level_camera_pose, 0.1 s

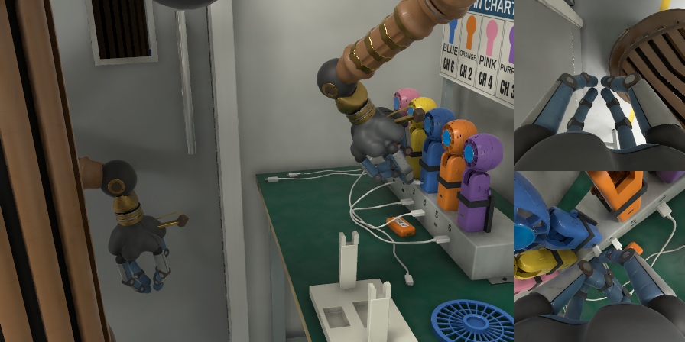R 315 472 1094, 58 81 9, -80 58 -16, 0, tips 0 34 115, 9 4 175, -1 -8 140, -8 3 176. L -276 716 1074, 13 99 9, 82 -6 -57, 16, tips 0 18 179, 18 0 178, 0 -18 179, -17 0 178. Base. Camera 1386, -1 38 93, 100 4 0
R579618523558581509420558484000t500500500i500500500m500500500r500500500 L431679519513599509582494443016t500500500i500500500m500500500r500500500 B500500500

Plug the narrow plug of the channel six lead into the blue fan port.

R578618523558581509420558484000t500500507i491499494m499493490r509499494
